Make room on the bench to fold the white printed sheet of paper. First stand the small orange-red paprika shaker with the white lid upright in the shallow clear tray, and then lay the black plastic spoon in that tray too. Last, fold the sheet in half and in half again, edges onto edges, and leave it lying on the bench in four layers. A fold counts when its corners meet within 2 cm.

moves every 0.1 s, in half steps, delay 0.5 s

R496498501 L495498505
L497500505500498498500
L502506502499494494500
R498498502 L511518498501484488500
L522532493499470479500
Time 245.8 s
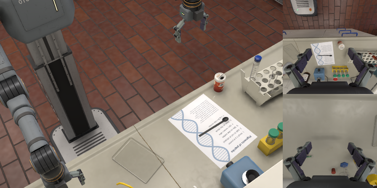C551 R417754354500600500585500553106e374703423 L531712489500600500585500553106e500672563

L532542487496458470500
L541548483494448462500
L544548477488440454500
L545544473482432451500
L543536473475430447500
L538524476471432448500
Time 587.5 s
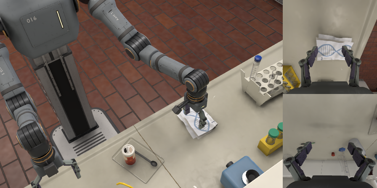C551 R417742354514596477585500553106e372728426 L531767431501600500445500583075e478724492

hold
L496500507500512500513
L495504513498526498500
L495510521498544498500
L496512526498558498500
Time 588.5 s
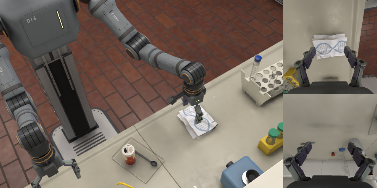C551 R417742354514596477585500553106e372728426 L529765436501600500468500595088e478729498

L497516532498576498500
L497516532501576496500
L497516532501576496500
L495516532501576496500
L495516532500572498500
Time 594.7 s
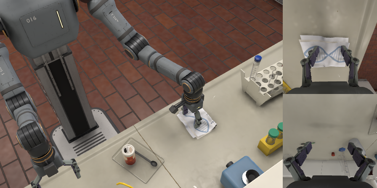C551 R417742354514596477585500553106e372728426 L529781440500600501449499586069e477732501

L499502504500500500495
hold
hold
hold
L497502503
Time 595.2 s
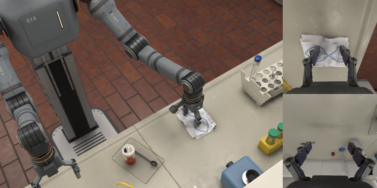C551 R417742354514596477585500553106e372728426 L529781440500600501449499586064e477732501

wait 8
L498500502
hold
L498500502500500502495
hold
hold
L497500503
hold
hold
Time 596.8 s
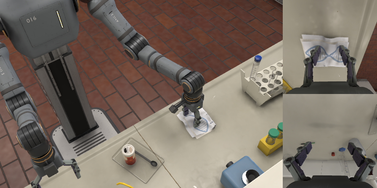C551 R417742354514596477585500553106e372728426 L529781440501600501449500586060e477733501

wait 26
L498496502
L498492502
L498482502
L498472500500500500519
L497458495
L494448488
L494436482
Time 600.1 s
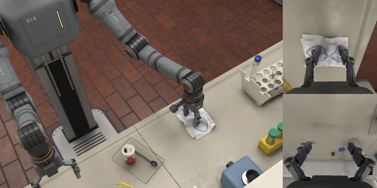C551 R417742354514596477585500553106e372728426 L529780440500600501449500586056e477732501

L493432478
L494440482
L495456487
L497474495
L498486498
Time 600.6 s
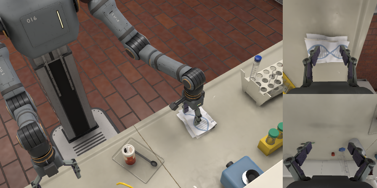C551 R417742354514596477585500553106e372728426 L529773438500600501449499586074e478731499

hold
hold
L495500505500512500463
L494502509500526500500
L491506514500546500500
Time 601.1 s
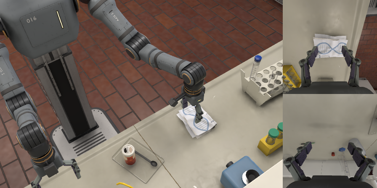C551 R417742354514596477585500553106e372728426 L529764435500600501449499586075e478727496

L490510518500564498500
L487512522500574498500
L486514524502578498500
L487512522502576500500
L487512520502576500500
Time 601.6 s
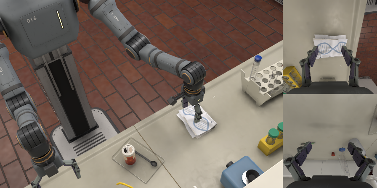C551 R417742354514596477585500553106e372728426 L528764436500600501460499592063e478728497

L487512520500576500500
L487514522500578500500
L487514522500578500500
L487514522502580498500
L487514522502578498500
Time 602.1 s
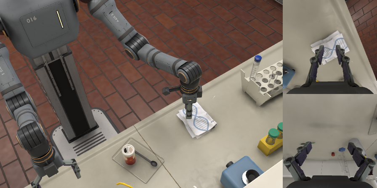C551 R417742354514596477585500553106e372728426 L526767439501600501508499600038e477732500

L487514520502576498500
L490518518502562500500
L491522514500546500500
L494526509500526500500
L497528505
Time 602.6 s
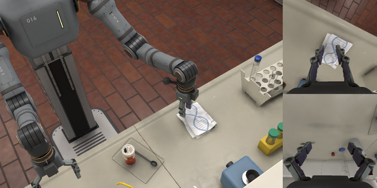C551 R417742354514596477585500553106e372728426 L524770444502600501561498579038e476736505

L498528502
L498524502
L498520502
L498514502
L498508502
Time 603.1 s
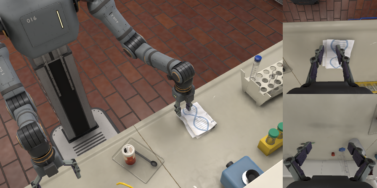C551 R417742354514596477585500553106e372728426 L522775446502600501586498552038e474739510

L498504502
hold
hold
hold
L496500501500500500494
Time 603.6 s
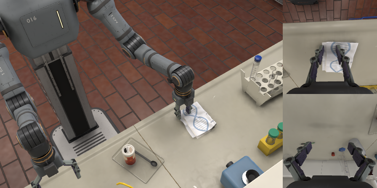C551 R417742354514596477585500553106e372728426 L522780446502600501586498551038e473740510

L494500499
hold
hold
L498502502
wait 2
L498498502
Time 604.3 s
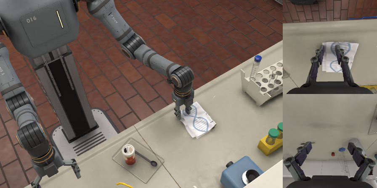C551 R417742354514596477585500553106e372728426 L522780446503600501586497551033e473740510

L498494502
L498488502
L498480502
L496470501
L496462499500498500540
L497460495500488500540
L499462494500474500540
L505470489500454502539
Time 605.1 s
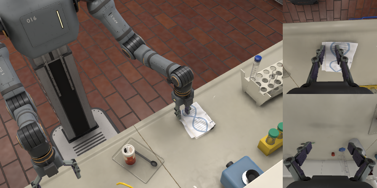C551 R417742353514596477585500553106e372728426 L522779446503600501586497551032e473740510

L507476485500438502500
L510480484498428500500
L510484484498426500500
L510484484498424500500
L510484484498424500500
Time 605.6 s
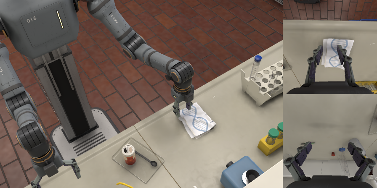C551 R417742354514596477585500553106e372728426 L521772445503600501581497559053e474738508

L510482482498422500500
L512482482500420500500
L512482482500420500500
L512482482498420500500
L510484484498424500500
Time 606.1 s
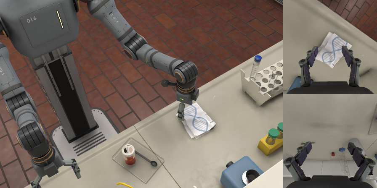C551 R417742354514596477585500553106e372728426 L524768441501600501536498593075e476734503

L509484486498428500500
L507486487498440500500
L506488491498454500500
L501492494498472500500
L500494498500486500500
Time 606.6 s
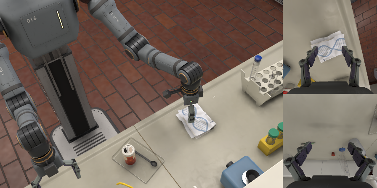C551 R417742354514596477585500553106e372728426 L527765437501600502484499599075e477730499

hold
hold
hold
L498486502495500495531
L498470502490500492500
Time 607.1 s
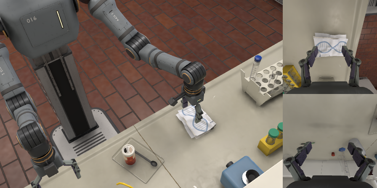C551 R417742354514596477585500553106e372728426 L529763435500600501450499586075e478727496

L500442502481500483500
L500420500475500476500
L500406500472500471500
L500408500471500473500
L500424500478500479500
L500446500483500484500
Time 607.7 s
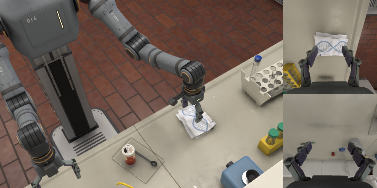C551 R417742353514596477585500553106e372728426 L529762435502600499449502586079e478728496

L500468500
L498484500
hold
L498496502
hold
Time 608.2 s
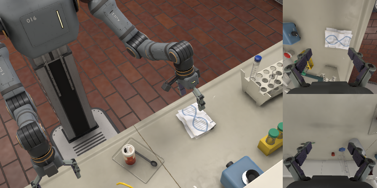C551 R417742354514596477585500553106e372728426 L529745435520596480451527583106e479732503

hold
hold
hold
hold
hold
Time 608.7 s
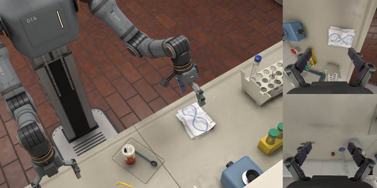C551 R417742354514596477585500553106e372728426 L529741434524594477452532582106e479732504

hold
hold
hold
hold
hold
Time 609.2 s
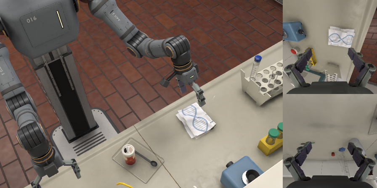C551 R417742354514596477585500553106e372728426 L529741434524594477452532582106e479732504

hold
hold
hold
hold
hold
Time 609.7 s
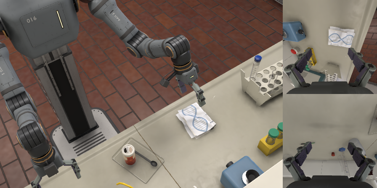C551 R417742354514596477585500553106e372728426 L529741434524594477452532582106e479732504

done
